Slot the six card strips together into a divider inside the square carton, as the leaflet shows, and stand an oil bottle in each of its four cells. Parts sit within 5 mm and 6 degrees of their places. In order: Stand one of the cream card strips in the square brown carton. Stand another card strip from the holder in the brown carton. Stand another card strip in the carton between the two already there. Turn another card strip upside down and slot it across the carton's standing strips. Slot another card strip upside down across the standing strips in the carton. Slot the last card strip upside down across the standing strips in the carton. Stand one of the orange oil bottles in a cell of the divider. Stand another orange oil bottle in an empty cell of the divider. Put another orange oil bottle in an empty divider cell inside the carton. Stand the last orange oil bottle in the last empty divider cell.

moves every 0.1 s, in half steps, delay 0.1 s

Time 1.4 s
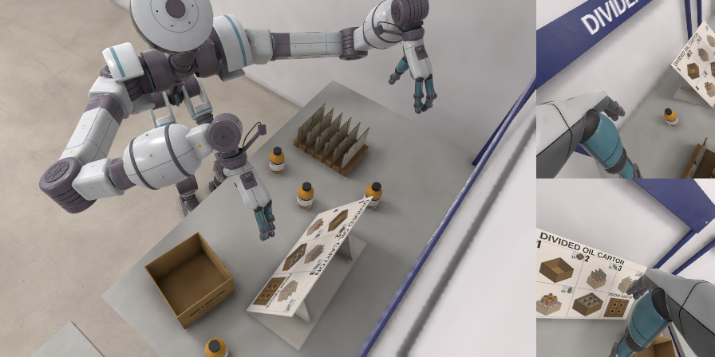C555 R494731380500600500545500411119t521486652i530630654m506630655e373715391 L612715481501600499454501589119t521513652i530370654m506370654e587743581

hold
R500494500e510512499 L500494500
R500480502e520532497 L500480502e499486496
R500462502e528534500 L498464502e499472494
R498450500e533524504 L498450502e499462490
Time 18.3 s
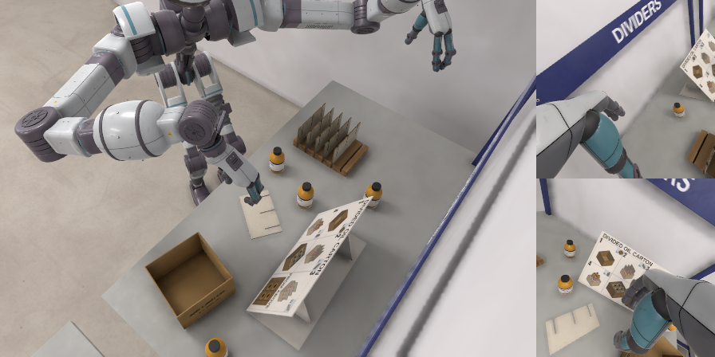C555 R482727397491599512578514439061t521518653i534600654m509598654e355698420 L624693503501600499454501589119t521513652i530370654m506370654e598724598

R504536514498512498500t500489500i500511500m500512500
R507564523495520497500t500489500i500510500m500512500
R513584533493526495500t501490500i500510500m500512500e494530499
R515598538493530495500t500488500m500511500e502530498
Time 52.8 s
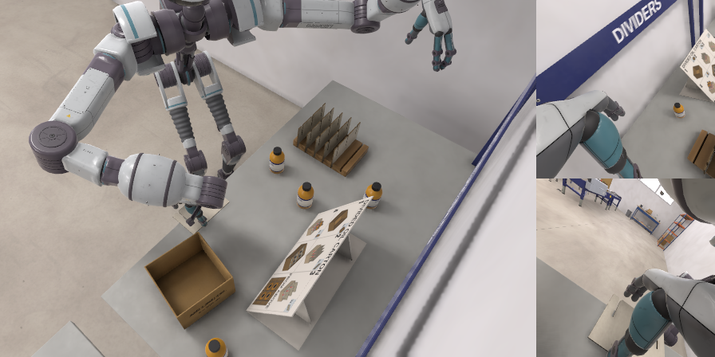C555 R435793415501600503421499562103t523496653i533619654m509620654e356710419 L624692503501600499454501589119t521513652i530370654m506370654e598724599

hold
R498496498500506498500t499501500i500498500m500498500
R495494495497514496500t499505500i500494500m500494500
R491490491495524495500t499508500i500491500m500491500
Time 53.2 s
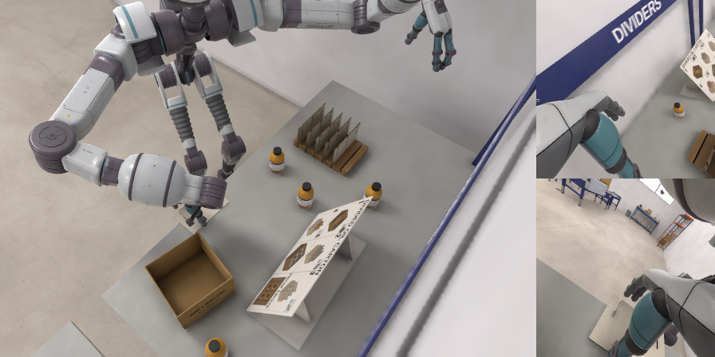C555 R435793415501600503422499563103t523496653i533619655m509620654e355710419 L624693503500600499454501589119t521513652i530370654m506370654e598724598

R487488492493532493500t499510500i500490500m500489500
R487488492491536491500t499511499i500489500m500489500
R489488491491536493500t500510499i500489500m500489500e457490514
R488486489491536493500t500510500i500489500m500489500
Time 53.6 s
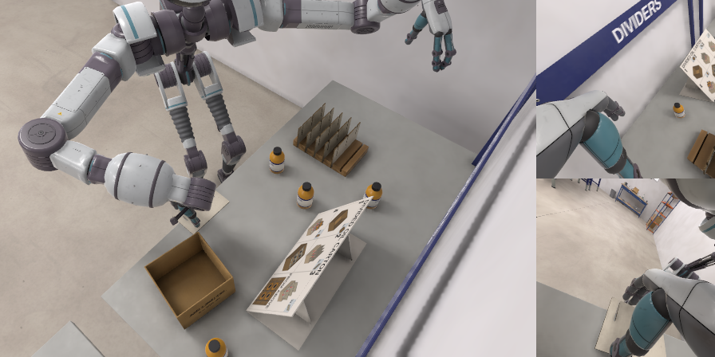C555 R433791413506600497438506578081t521507653i533607654m509608654e347710422 L624693503500600499454501589119t521513652i530370654m506370654e598724598

R491486491491536493500t500510500i500489500m500489500
R491486491491536495500t500511500i500489500m500489500
R491488491492536497500t500510500i500489500m500488500
R493490493492538497500t500509500i500494500m500490500e468492515
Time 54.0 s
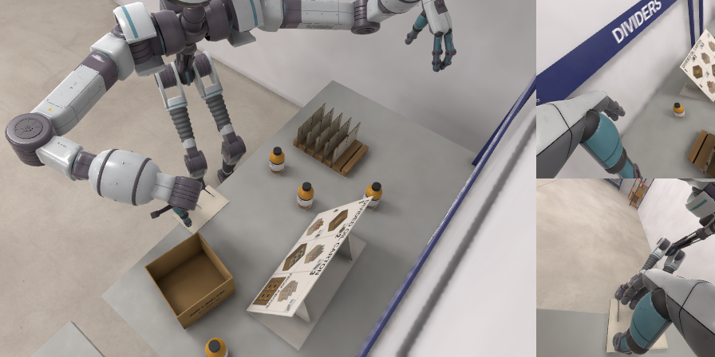C555 R431788411508599488462514591055t521519653i533594655m509595654e339709425 L624693503500600499454501589119t521513652i530370654m506370654e598725598

R495490495494538497500t500509500i500495500m500496500e470490514
R497488494494536497500t500498500i500499500
R499492494494536499500t500502500i500496500m500498500
R501492496494538499500t500499500i500499500m500499500
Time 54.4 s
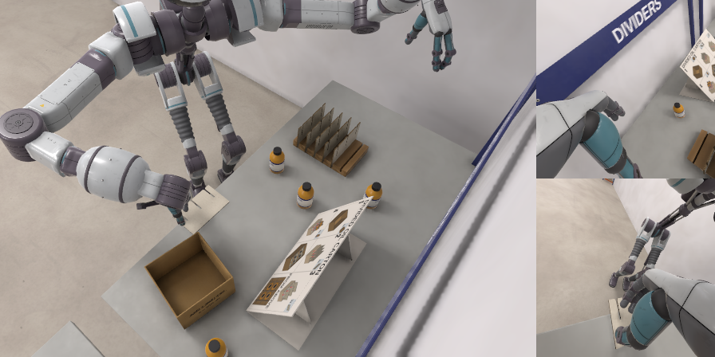C555 R430786409505598480489520597037t521529653i533586655m509586654e333707428 L624693503500600499454501589119t521513652i530370654m506370654e598724598

R501492496496538499500t500505500i500498500m500498500
R503492495498538498500t500502500e485494508
R508494497498538500500t500507499i500496499m500497499
R510494499498536500500t500502500i501500500m500499500
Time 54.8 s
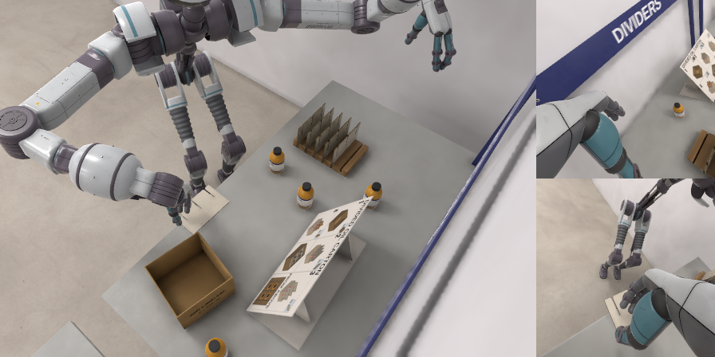C555 R430784408498597476520524595034t522530653i533584655m509585654e328707430 L624693503500600499454501589119t521513652i530370654m506370654e598725598

R512496500500536500500t500503500i500499500m500499500
R512498500502538498500t500499501i500502501m500501501
R514498502504538497500e491498505
R517498504504538497500t500499500i500501500e491496505
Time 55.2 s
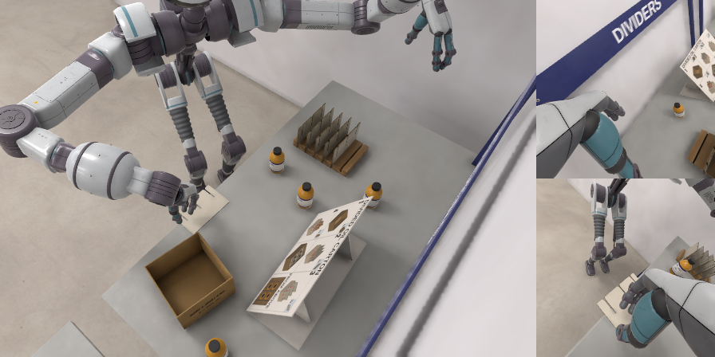C555 R432783408492597478542524587031t522533653i534583655m509584654e327707431 L624693503500600499454501589119t521513652i530370654m506370654e598725598

R521498503503538495500e491498505
R521502505505536493500
R521502505505536493500
R521502505507536493500
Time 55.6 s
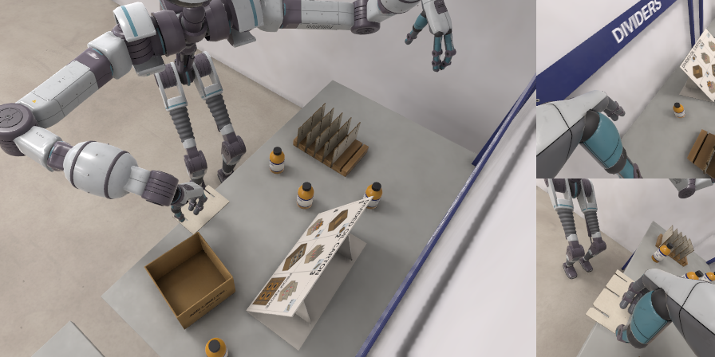C555 R436783409488598484566520573032t521532653i534584655m509584655e325707432 L624693503500600499454501589119t521513652i530370654m506370654e598725598

R523502505507536491500
R523504507507536489500e483504510
R523504507506536487500e480504513
R521504507504536487500e480502513
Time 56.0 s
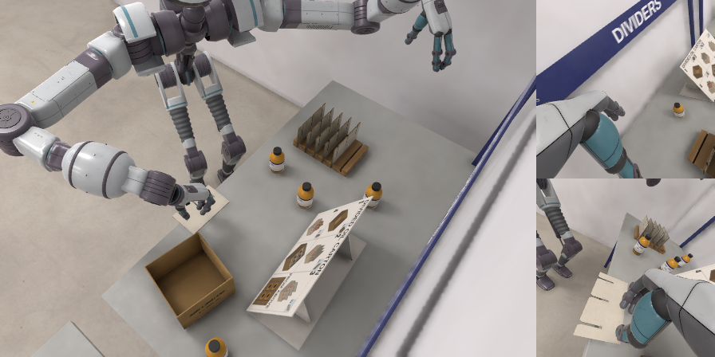C555 R441784410490599492584513553032t521532653i534584655m509584655e323708433 L624693503500600499454501589119t521513652i530370654m506370654e598724598

R519504507504536487500
R517504506504534485500
R517502504504534483500
R515504506504534483500
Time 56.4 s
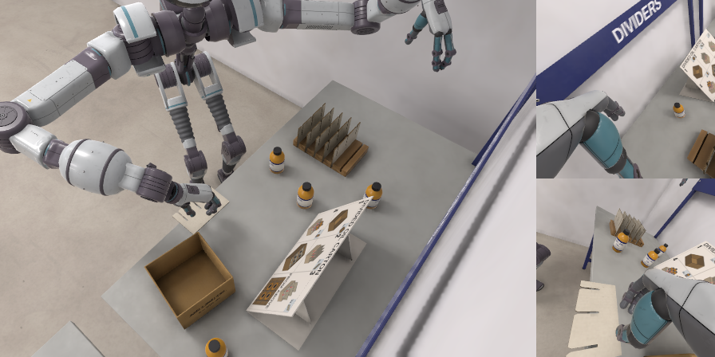C555 R446784411498600497596503529032t521532653i534584655m509584655e319709436 L624693503500600499454501589119t521513652i530370654m506370654e598725598

R513506504502534482500
R508506503502534482500
R506504501500534482500e467500525
R502502500498534482500
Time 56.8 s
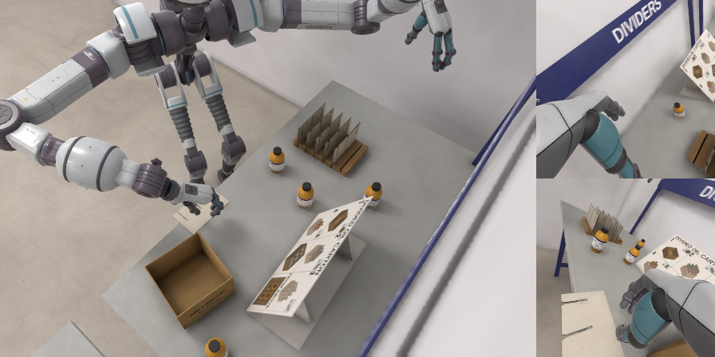C555 R449785412509600499600491504032t521532653i534584655m509584655e313711440 L624693503500600499454501589119t521513652i530370654m506370654e598725598

R497502496498534482500
R491502493497534480500
R484502490495534480500
R476500485493534481500
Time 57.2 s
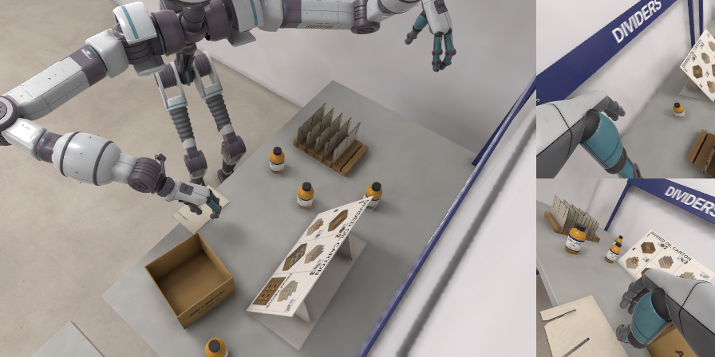C555 R449786411521598494595478478032t521532653i534584655m509584655e306712446 L624693503500600499454501589119t521513652i530370654m506370654e598724598

R469498482491532481500
R458494475491532481500
R447494469489534481500
R436492462487532482500
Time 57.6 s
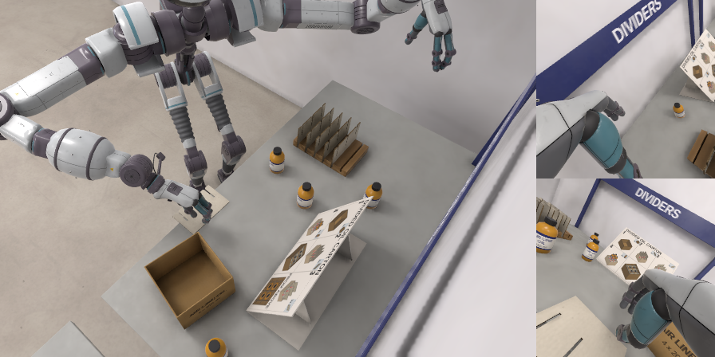C555 R443785407531593483583465458032t521532653i534584655m509584655e297716455 L624693503500600499454501589119t521513652i530370654m506370654e598724598

R428492459487532482500
R419492457487530482500
R415492457485528482500
R416492459483524482500
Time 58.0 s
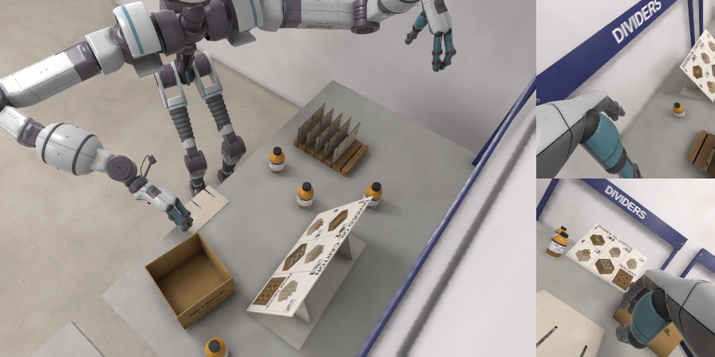C555 R428783398538587467566450444032t521532653i534584655m509584655e287716467 L624693503500600499454501589119t521513652i530370654m506370654e598724598

R421494466482520484500
R426498474482518484500
R431502485479516483500
R439506494477512481500e486496528 Le500498500
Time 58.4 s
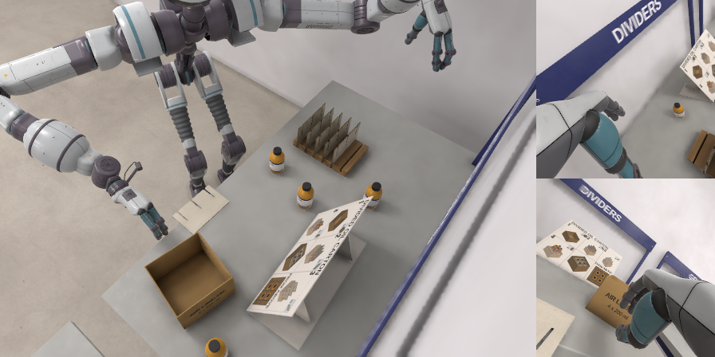C555 R411781390541577451550436442032t521532653i534584655m509584655e281711478 L624693503500600499454501589119t521513652i530370654m506370654e598724598

R456514516475508477500
R475520538470504476500
R496530561470498476500
R516534572470494476500
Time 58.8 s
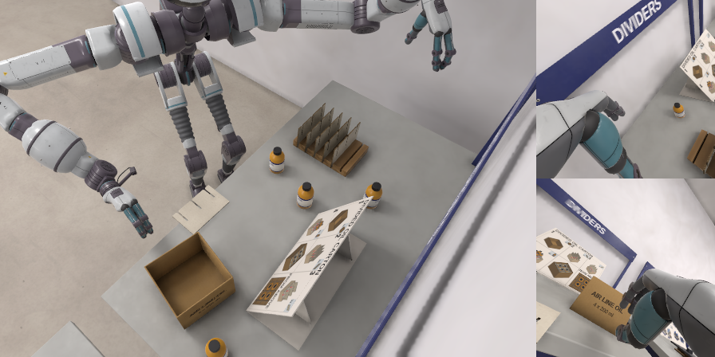C555 R401783393548559436536419453032t521532653i534584655m509584655e279711481 L624692503501600499454501589119t521513652i530370654m506370654e598724599

R532538584470492476500
R541540591472492476500
R547542592474490475500
R551542592476490475500
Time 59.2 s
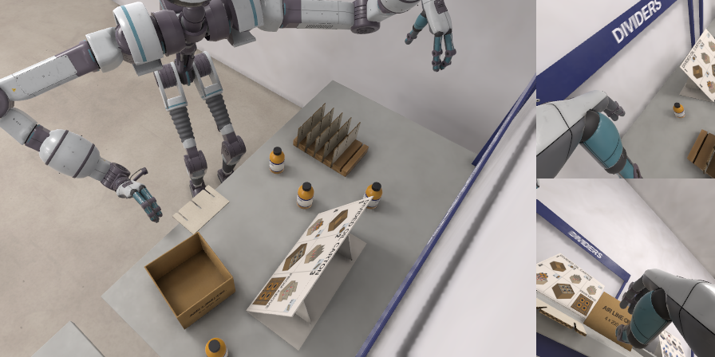C555 R408789410560535428523406474032t521532653i534584655m509584655e285721472 L624693503500600499454501589119t521513652i530370654m506370654e598724599

R553540590479490477500e565588441
R553538590479490479500e569590446
R554538585479490481500
R552538582481490480500
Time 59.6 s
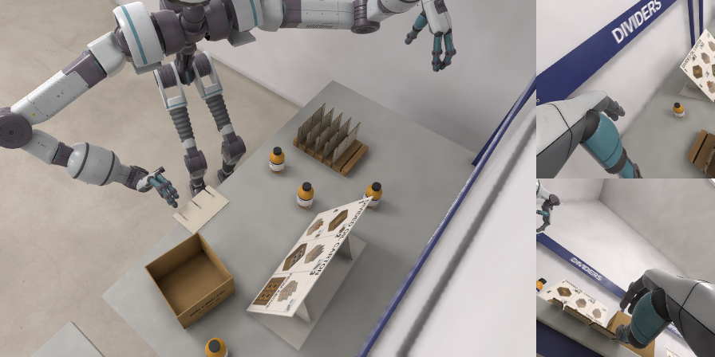C555 R419796430570512430508401491032t521532653i534584655m509584655e297739460 L624692503501600499454501589119t521513652i530370654m506370654e598724598

R541528565486492484500
R531522546490494489500
R517512524495498495500
hold
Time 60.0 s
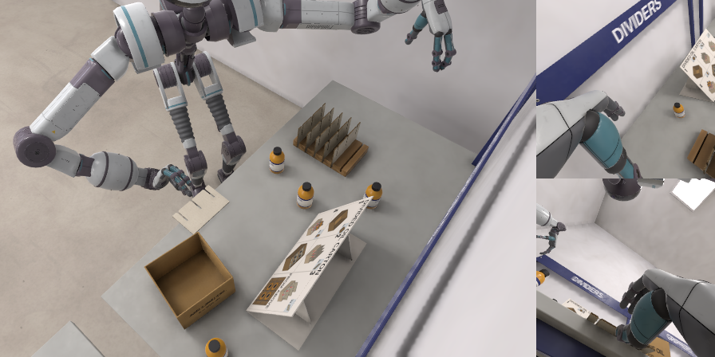C555 R428802445575496434497400502032t521532653i534584655m509584655e308755456 L624693503501600499454501589119t521513652i530370654m506370654e598724598

R502500500
R502502500500498500500
hold
R500500500
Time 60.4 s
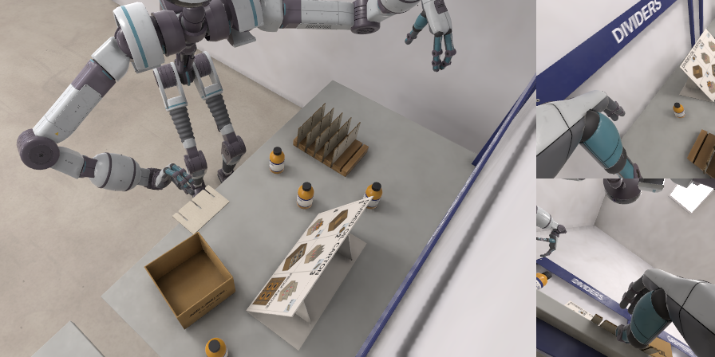C555 R429802446576495435496400503032t521532653i534584655m509584655e310756455 L624693503501600499454501589119t521513652i530370654m506370654e598724598

hold
hold
R513502490500502500500t500501500i500499500m500499500
R526504480t500505500i500496500m500495500e522510487
R529504478i500495500e524508485
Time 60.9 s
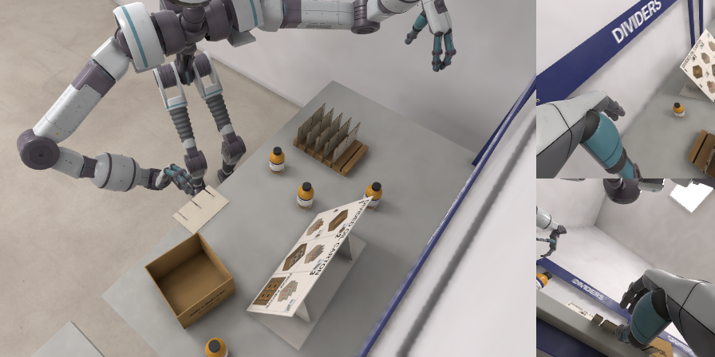C555 R430802445575495434496400503032t521532653i534584655m509584655e310757455 L624692503501600499454501589119t521513652i530370654m506370654e598724598

R524504481t500505500i500495500m500495500
R520502485t500502500i500499500m500499500
R516500486t500506498i500497499m500497498
R516500486t500501500i500499500m500499500
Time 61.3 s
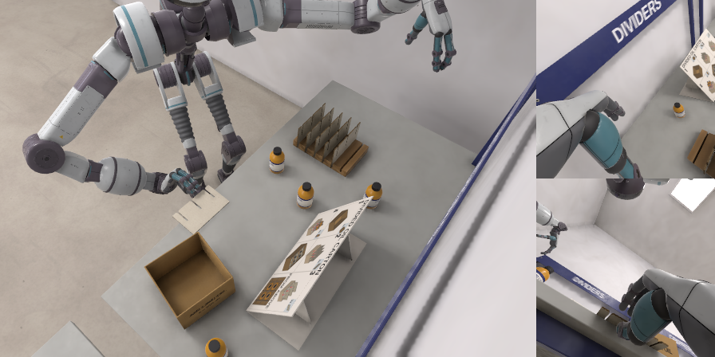C555 R436803441575495434496400503022t522537653i534579655m509579655e315758452 L624693503500600499454501589119t521513652i530370654m506370654e598724599

R516500486t500503499i500498499m500498499
Rt500505499i499497499m500497499
R504500497t500499500i500501500m500501500
Rt500497501m500502501
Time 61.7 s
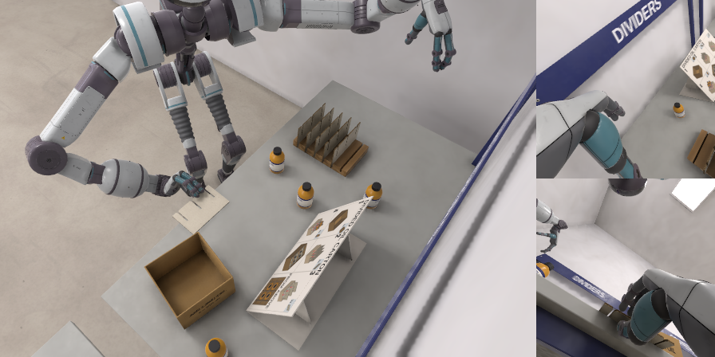C555 R439803438575495434496400503016t522540652i533577654m509576654e316759451 L624693503501600499454501589119t521513652i530370654m506370654e598724599

Ri501502501
hold
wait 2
Rt500503500i500497500m500497500
Rt500505500i500496500m500495500
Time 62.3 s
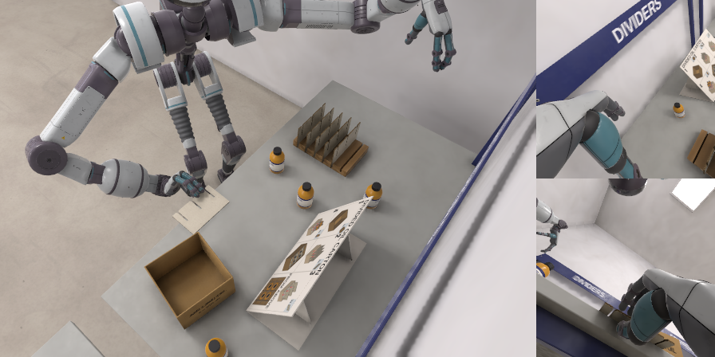C555 R439803438575495434496400503020t522538653i534578654m509578654e316759451 L624693503501600499454501589119t521513652i530370654m506370654e598724599

Ri500495500m500495500
Rt500504500i500495500m500495500
Rt500504500i500495500m500495500
Ri500495500m500495500
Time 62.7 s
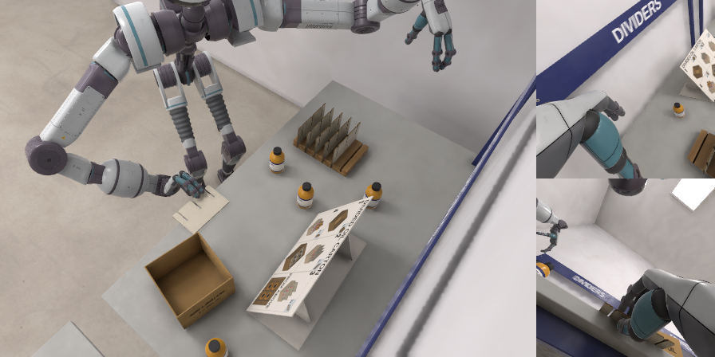C555 R439803438575495434496400503009t522543653i534572655m509572655e316759451 L624693503501600499454501589119t521513652i530370654m506370654e598724599

Rt499504500i500495500m500495500
Rt499504500i500495500m500495500
Rt499500500m500499500
Rt501505498i499498499m500498498
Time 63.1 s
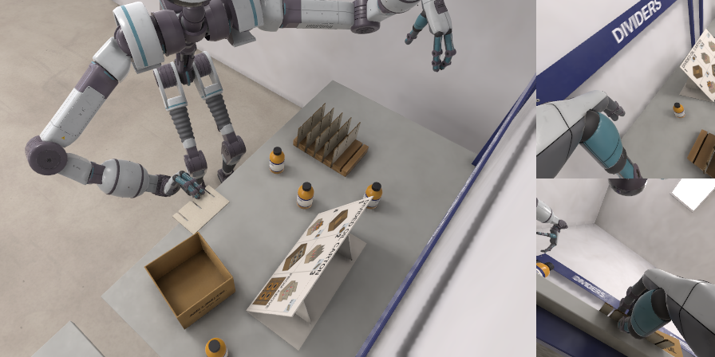C555 R439803438575495434496400503002t521546654i534567655m509567655e316759451 L624693503501600499454501589119t521513652i530370654m506370654e598724599

Rt501511496i498497498m499496497
Rt502515495i498495498m499494497
Rt502513496i499495498
Ri499494498m500493497
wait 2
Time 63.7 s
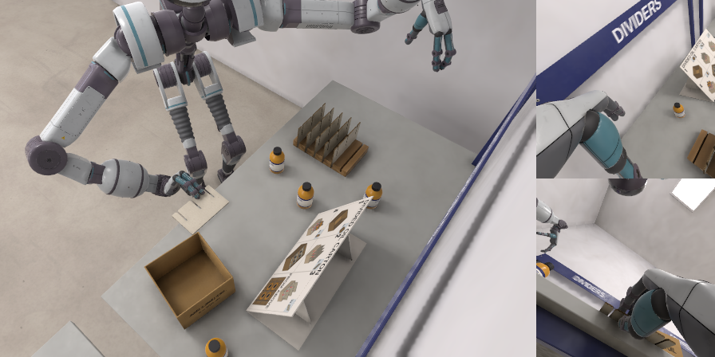C555 R439803438575495434496400503000t522547653i534567654m509567654e316759451 L624693503501600499454501589119t521513652i530370654m506370654e598724599

hold
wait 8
R500490500
R500478500
R498466500
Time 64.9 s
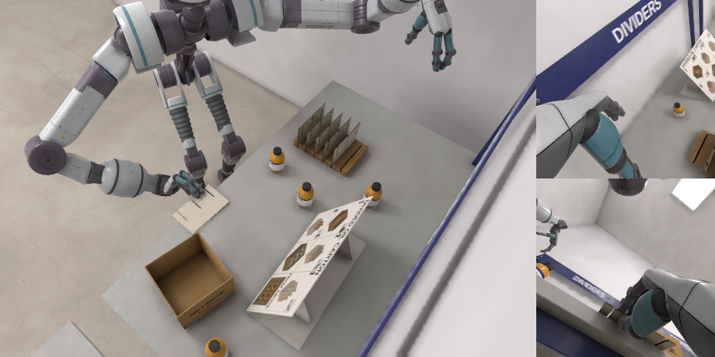C555 R439802438575495434496400503000t522547653i534567654m510567654e316759451 L624693503501600499454501589119t521513652i530370654m506370654e598724599

R498460500
R500460500e488476498
R500464500
R500478498
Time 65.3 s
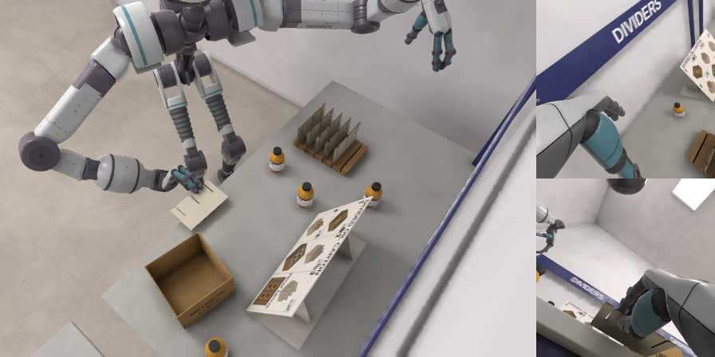C555 R439794438575495434496400503000t522547653i534567654m510567654e313754452 L624692503501600499454501589119t521513652i530370654m506370654e598724599

hold
R500500500
hold
hold
R499480492495506497500
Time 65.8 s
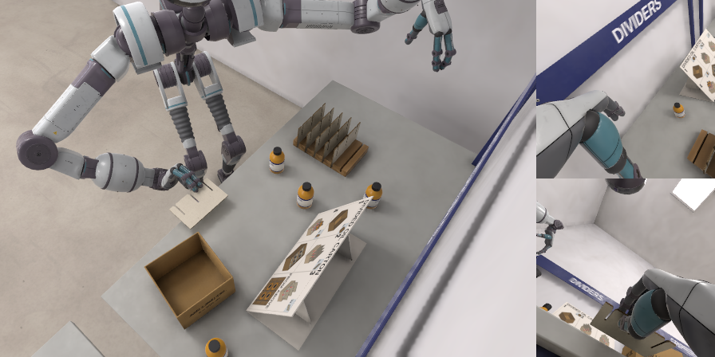C555 R438792438575495434496400503000t522547653i534567654m510567654e312753452 L624693503501600499454501589119t521513652i530370654m506370654e598724599

R498458482493512493500
R498434470491518491500
R499418460488524489500e501484490
R503412447491526491500e504478485
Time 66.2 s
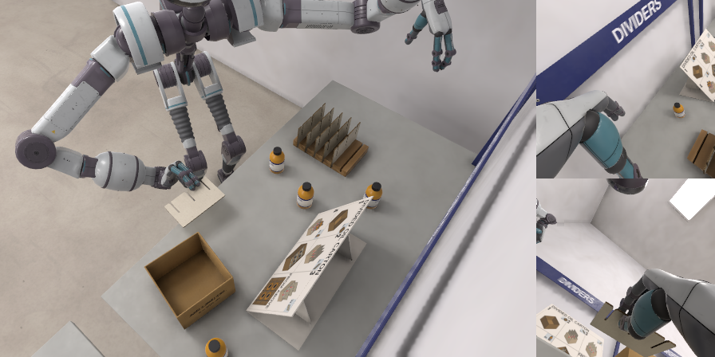C555 R438781433568488427492401509000t522547653i534567654m510567654e311752452 L624693503501600499454501589119t521513652i530370654m506370654e598724599

R512414438495526497500e504476485
R522422428503522504500
R532434421509518509500
R539446414518516512500
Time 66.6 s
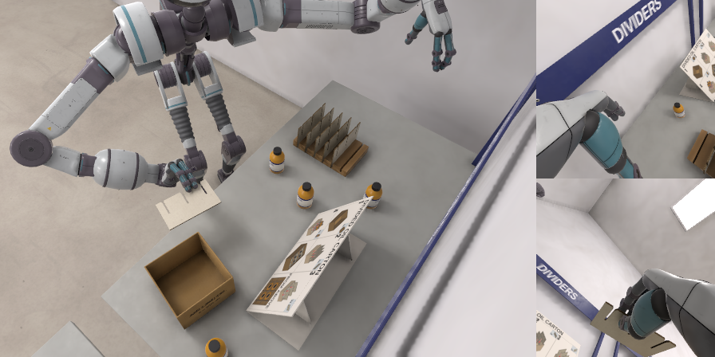C555 R441763418554486417493401512000t522547653i534567654m510567654e312747449 L624693503501600499454501589119t521513652i530370654m506370654e598724599

R546454409526514515500e513472478
R550462408530512516500e521470473
R550464408532512516500e524468470
R548464409534512515500e526470470
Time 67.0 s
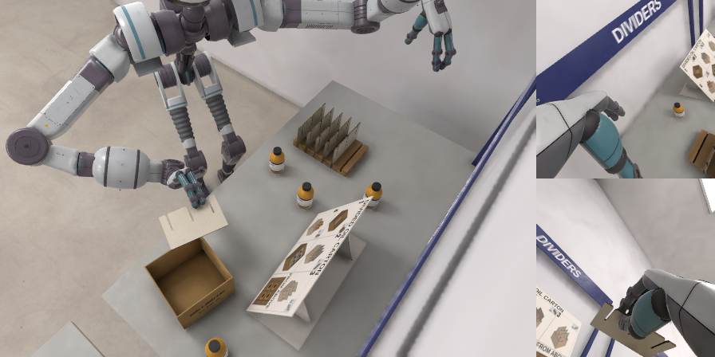C555 R450754398545507411503400493000t522547653i534567654m510567654e315741444 L624693503501600499454501589119t521513652i530370654m506370654e598724599

R544462411534512515500e530468470
R533454415532516514500e534466469
R521442420532520512500e532462469
R501440435534516511500e512454482
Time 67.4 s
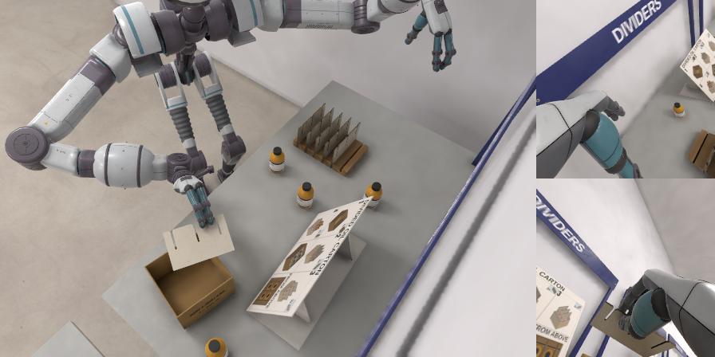C555 R457746379533532411510405469000t522547653i534567654m510566654e321734437 L624693503501600499454501589119t521513652i530370654m506370654e598724598

R484442454534510511500e487444496
R474454471536500509500
R475470481536490509500
R480482487534484511500
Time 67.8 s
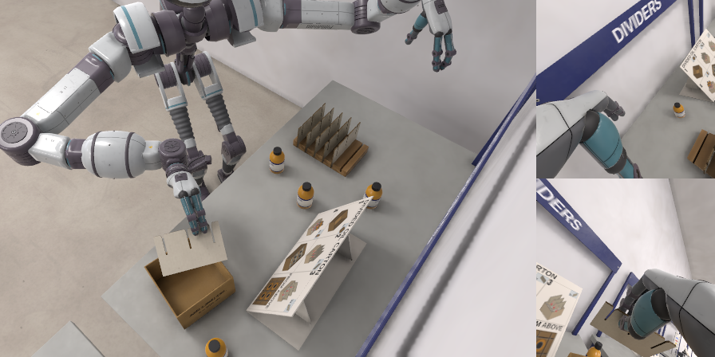C555 R454736370527556421515417446000t522547653i534567655m510566654e321724436 L624693503500600499454501589119t521513652i530370654m506370654e598724598

R484490488534482511500
R486494490534482511500
R486494490534482511500
R488496489532482512500
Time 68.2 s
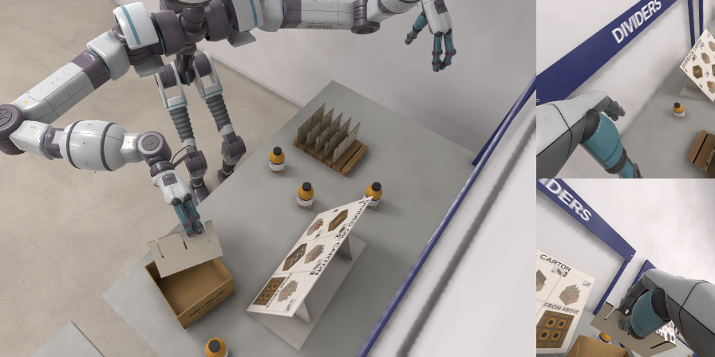C555 R451735369530575441529434431000t522547653i534567655m510566654e313716440 L624693503500600499454501589119t521513652i530370654m506370654e598724598

R490498489532482514500
R490500489530480516500e496466503
R492498489530480516500e504464497
R492500489530480516500
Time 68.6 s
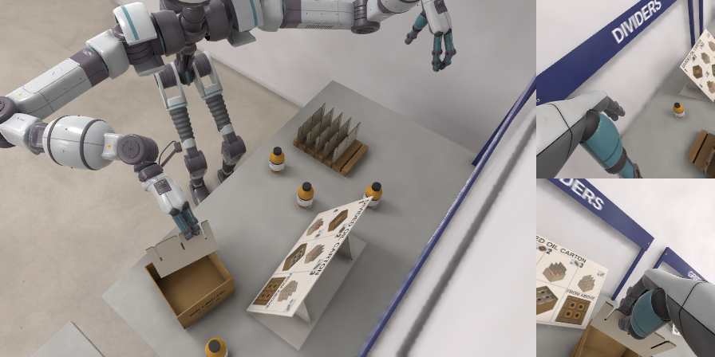C555 R448735368528589464545455423000t522547653i534567655m510566654e311710442 L624693503501600499454501589119t521513652i530370654m506370654e598724598

R493502491529480518500
R493504491529482518500
R495504491529482520500
R497504490527480521500
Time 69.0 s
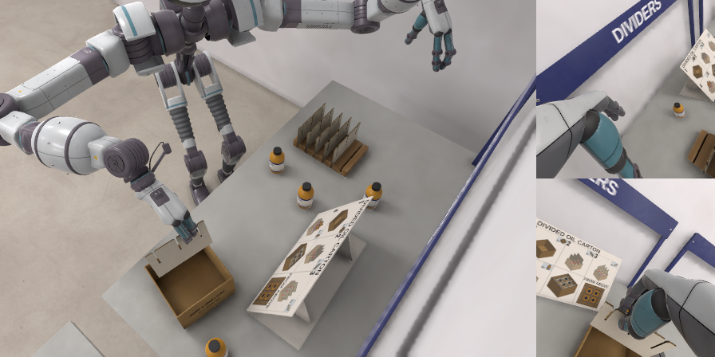C555 R446736367519597487560478423000t522547653i534567655m510566654e314704439 L624693503501600499454501589119t521513652i530370654m506370654e598724599

R497504492525480521500
R497506492525480523500
R497506492524482525500
R497504492519484524500
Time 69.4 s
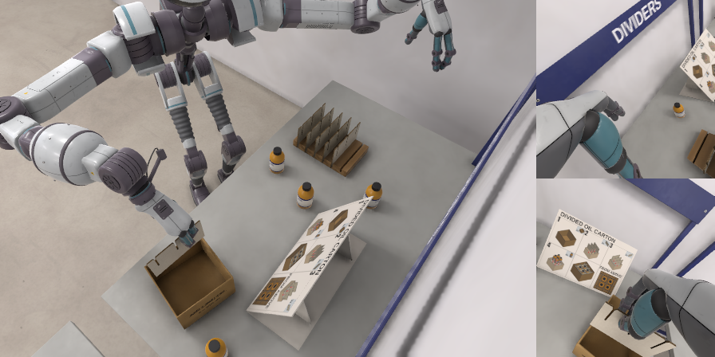C555 R445737366504600508573502432000t522547653i534567655m510566654e323701434 L624692503501600499454501589119t521513652i530370654m506370654e598724599

R499506494517486520500
R499516496512490513500e526490486
R500524500
R498518500
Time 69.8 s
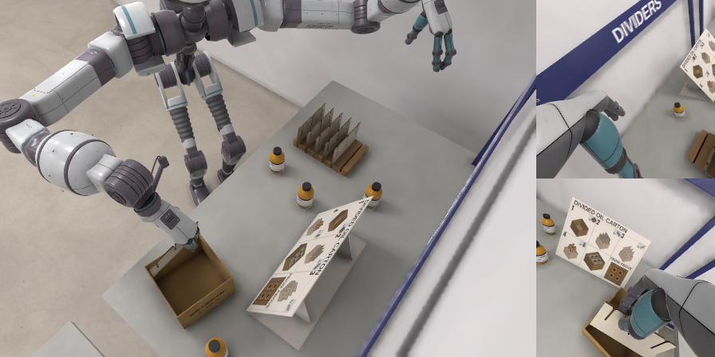C555 R444740366491598518578518440000t522547653i534567655m510566654e332699429 L624693503501600499454501589119t521513652i530370654m506370654e598724599

hold
hold
hold
hold
R498510502
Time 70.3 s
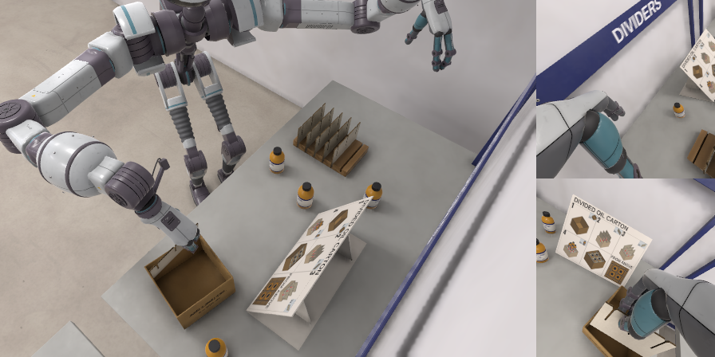C555 R444741366491598518578518439000t522547653i534567655m510566654e332700429 L624693503500600499454501589119t521513652i530370654m506370654e598724599

R497522506500500498500
R497528505
R498528502500502498500
R502534500500506500500
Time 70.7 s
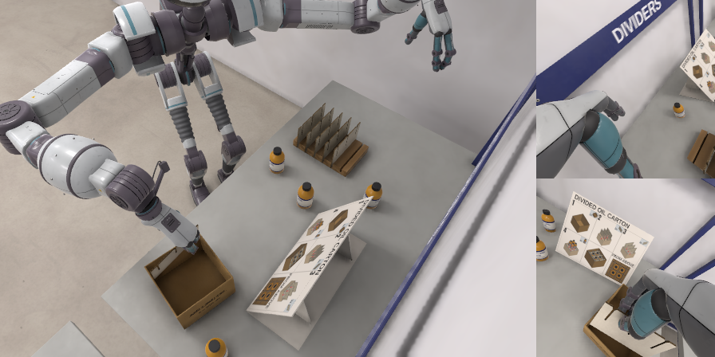C555 R444746366492598518578517439000t522547653i534567655m510566654e330701429 L624692503501600499454501589119t521513652i530370654m506370654e598724599

R504538497498510502500
R504540497496512503500
R504542497496516503500
R504544497497518505500e500502500
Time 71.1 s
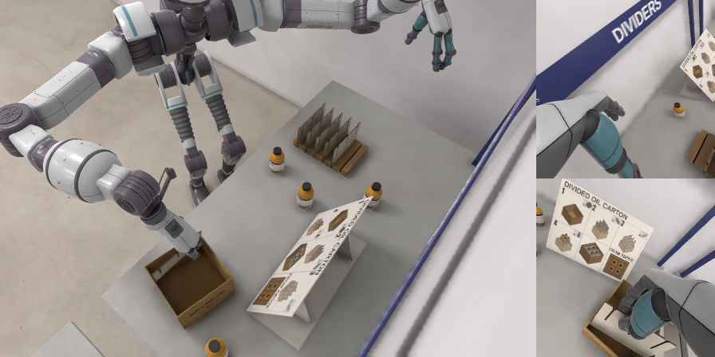C555 R444754366492598517572517433000t522547653i534567655m510566654e330704429 L624693503500600499454501589119t521513652i530370654m506370654e598724599

R504544497497518505500
R504544497496514503500
R502550500498510502500
R500546500
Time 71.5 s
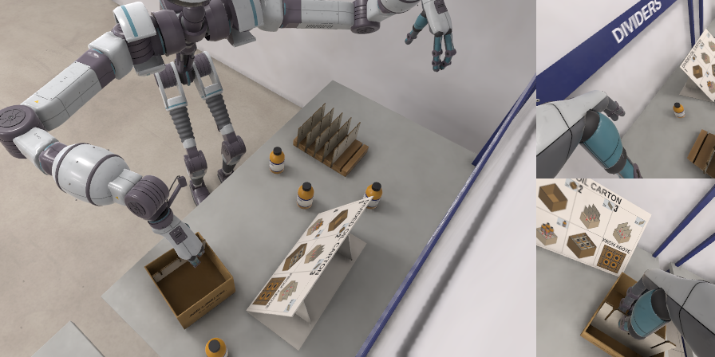C555 R445764365492598516563518425000t522547653i534567654m510566654e331705429 L624693503501600499454501589119t521513652i530370654m506370654e598724599

R500540500498502500500
R500522500
hold
R500500500
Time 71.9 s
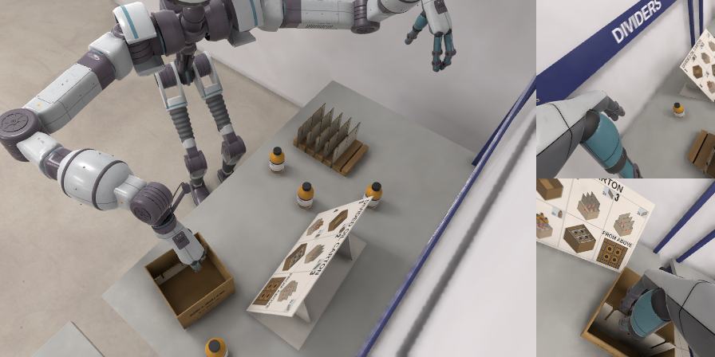C555 R445771365491598516562518424000t522547653i534567655m510566654e331708429 L624693503501600499454501589119t521513652i530370654m506370654e598724599

hold
hold
hold
R500508498502500500500
R500516498
